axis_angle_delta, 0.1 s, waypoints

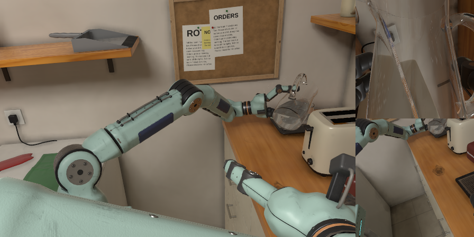R 516 -90 339, 13 92 -37, 91 -26 -33, 152, tips 0 -92 177, 15 90 178, -15 90 178. L 832 626 168, 95 -27 17, -22 -17 96, 99, tips 0 62 176, 15 -59 178, -15 -61 178. Camera 356 -439 642, -1 90 -43, 100 -3 -8

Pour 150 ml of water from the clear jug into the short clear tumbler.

right position: -0.1 -0.1 0.1; rotation: 0.61 -0.79 -0.02 0.1
left position: -0.1 -0.1 0.3; rotation: -0.78 0.62 -0.03 0.5; gripper: 8.6; thumb: 0.0 -3.4 -0.4; index: 0.0 3.2 -0.4; middle: 0.0 3.4 -0.3
